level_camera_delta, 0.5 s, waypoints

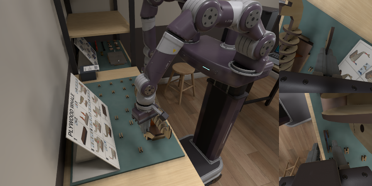R 57 603 895, 1 100 0, -96 1 -27, 32. L 17 554 496, 0 100 0, -81 -1 -59, 4. Base. Camera 708, -1 59 80, 100 1 0

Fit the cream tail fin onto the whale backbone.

R500500500 L535426487500429499496 B500500500
